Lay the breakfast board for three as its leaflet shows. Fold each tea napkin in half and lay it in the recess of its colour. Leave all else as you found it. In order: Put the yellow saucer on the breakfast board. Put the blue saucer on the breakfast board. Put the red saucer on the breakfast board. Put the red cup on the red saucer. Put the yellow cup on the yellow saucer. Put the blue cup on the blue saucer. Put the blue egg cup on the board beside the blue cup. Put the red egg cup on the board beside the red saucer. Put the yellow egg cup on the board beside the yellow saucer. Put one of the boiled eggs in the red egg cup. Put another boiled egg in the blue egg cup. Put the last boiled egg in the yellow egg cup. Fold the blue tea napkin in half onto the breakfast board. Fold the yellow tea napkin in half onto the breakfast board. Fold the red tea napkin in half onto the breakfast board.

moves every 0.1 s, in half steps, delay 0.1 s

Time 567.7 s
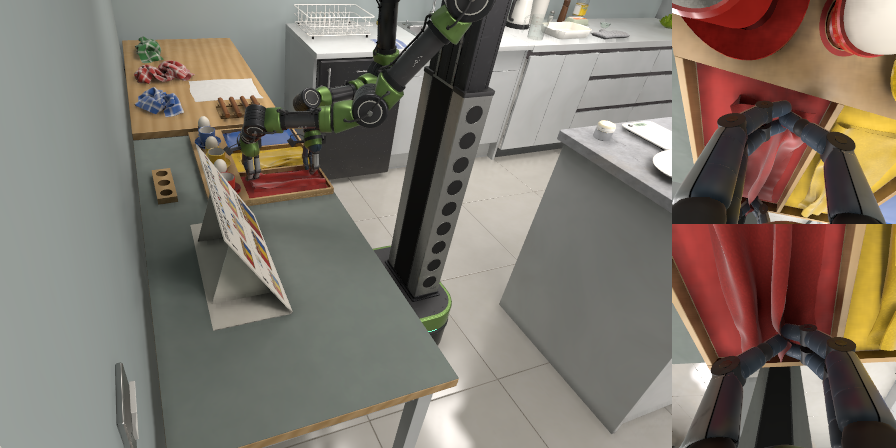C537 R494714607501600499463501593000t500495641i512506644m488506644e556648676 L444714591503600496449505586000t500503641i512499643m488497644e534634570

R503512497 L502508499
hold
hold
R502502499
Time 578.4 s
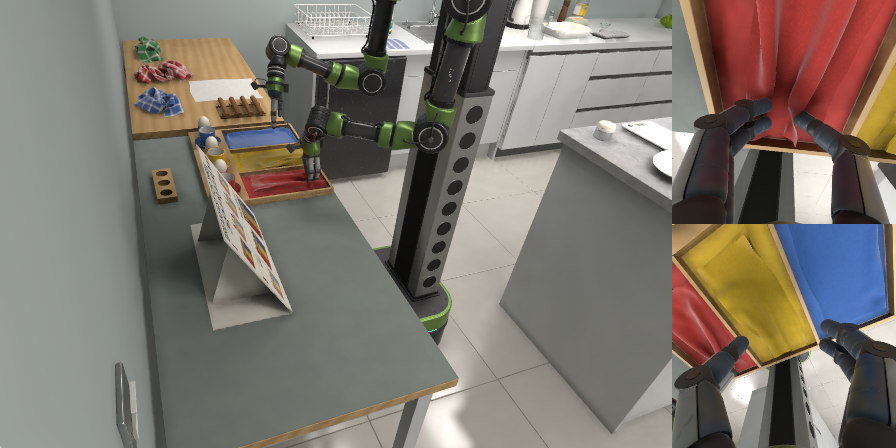C537 R459684645500600500501500600079t500451646i512547647m488547647e543649667 L493715601502600496464504593014t500514643i512483645m488483645e582649565

L504510498t500484493i500514496m500514496
Lt500495499i500506499m500506499
L503506501t500502503i500500502m500500501
L503504501t500504504i500498502m500499502
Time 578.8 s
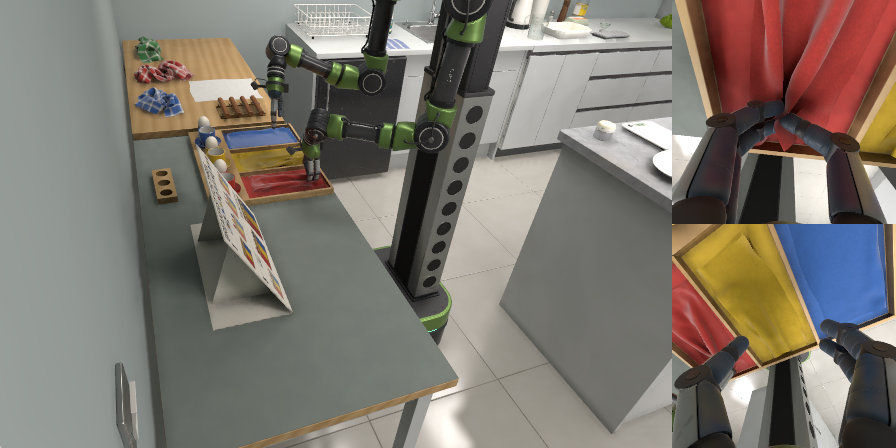C537 R459684645500600500501500600079t500451646i512547647m488547647e543649667 L493716600502600496464504593000t500504639i512492643m488492643e582649565

Lt500505504i500497502m500498502
Lt500505503m500497502
L501500502t500508503i500494502m500494502
L502500504t500514503i500489502m500489502
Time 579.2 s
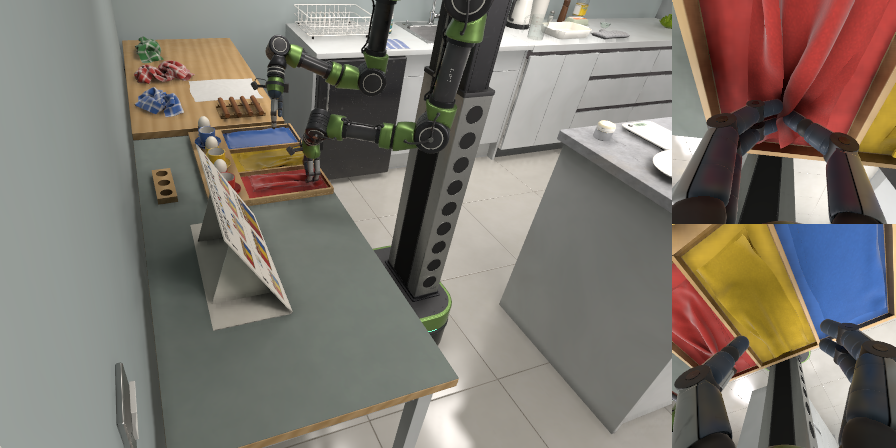C537 R459684645500600500501500600079t500451646i512547647m488547647e543649667 L493716601502600496464504593002t500509643i512489645m488490645e582649565

L501500506t500516503i500488502m500487502
L501502506t500514502i500489501
L501502506t500515502i500489501m500492501
L501504506t500516501m500493500
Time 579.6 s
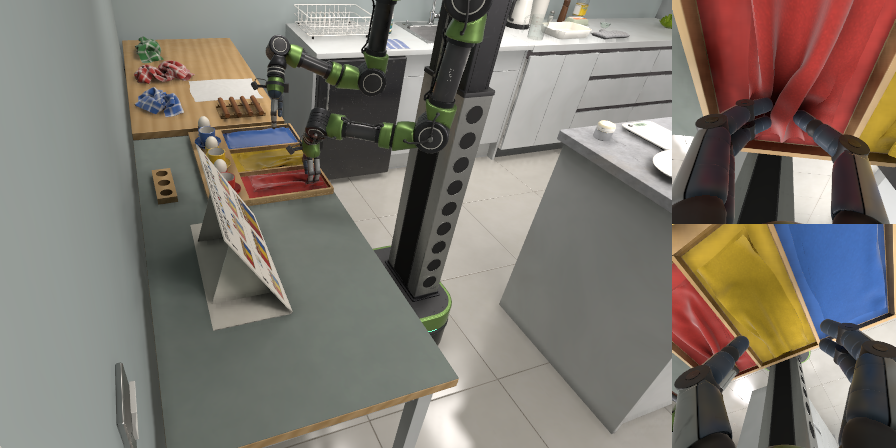C537 R459684645500600500501500600079t500451646i512547647m488547647e543649667 L493716602502600496464504593027t500521644i512476646m488477647e581649566

L501504506501500502500t500515501
L501504506t500515501i500496500m500495500
L501504506t500512501
L499504507t500512501i500495500m500495500
